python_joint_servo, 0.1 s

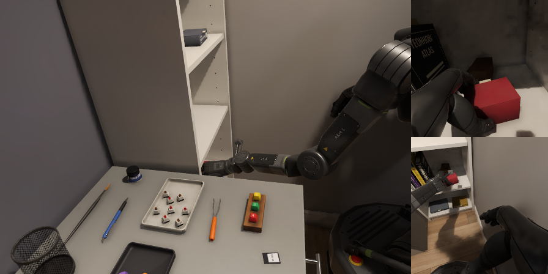R joints 15 -6 -39 144 3 -111 42, 304 43 315, -27 46 -85, 96 17 -21, 96, tips 15 -12 123, 21 106 124, 4 106 125, -13 107 122, -28 104 102. L joints 33 15 6 51 -50 -23 105, 631 475 38, 56 3 -83, -40 -86 -30, 58, tips 16 -8 125, 21 -82 125, 4 -82 125, -13 -83 122, -28 -79 109. Torso joints 112. Camera -248 901 808, 77 -38 -51, -49 -87 -10
right.servo_j([0.254, -0.111, -0.677, 2.512, 0.055, -1.932, 0.732])
right.gripper.move(0.096)
right.move_thumb(0.015, -0.012, 0.123)
right.move_index(0.021, 0.106, 0.124)
right.move_middle(0.004, 0.106, 0.125)
right.move_ring(-0.013, 0.107, 0.122)
right.move_little(-0.028, 0.104, 0.102)
left.servo_j([0.583, 0.258, 0.112, 0.885, -0.872, -0.402, 1.828])
left.gripper.move(0.058)
left.move_thumb(0.016, -0.008, 0.125)
left.move_index(0.021, -0.082, 0.125)
left.move_middle(0.004, -0.082, 0.125)
left.move_ring(-0.013, -0.083, 0.122)
left.move_little(-0.028, -0.079, 0.109)
torso.move(0.112)

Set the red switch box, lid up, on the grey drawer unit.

right.servo_j([0.252, -0.110, -0.677, 2.512, 0.056, -1.931, 0.732])
left.servo_j([0.509, 0.218, 0.126, 1.060, -0.866, -0.542, 1.814])
left.gripper.move(0.043)
left.move_thumb(0.016, -0.026, 0.123)
left.move_index(0.021, -0.073, 0.124)
left.move_middle(0.004, -0.077, 0.124)
left.move_ring(-0.013, -0.080, 0.122)
left.move_little(-0.027, -0.079, 0.110)
